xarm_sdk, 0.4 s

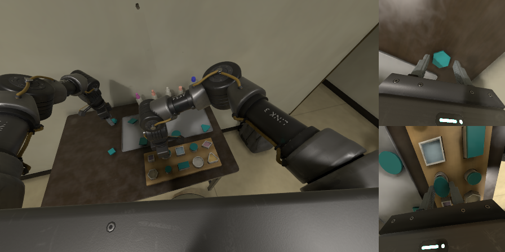R 390 102 62, 0 0 -100, -98 -20 0, 35. L 629 443 33, 1 1 -100, 88 48 1, 59. Base. Camera 121 -3 688, 56 -3 -83, -5 -100 0
right.set_servo_cartesian([390.1, 102.3, 62.2, -179.8, 0.1, -78.3])
right.set_gripper_position(272)
left.set_servo_cartesian([629.1, 442.8, 33.4, 179.5, -0.1, 118.5])
left.set_gripper_position(455)
base.move(0.0, 0.0, 0.0)

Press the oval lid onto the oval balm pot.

right.set_servo_cartesian([390.5, 100.7, 51.8, -180.0, 0.1, -76.2])
right.set_gripper_position(197)
left.set_servo_cartesian([629.1, 439.4, 27.3, 179.5, -0.1, 119.0])
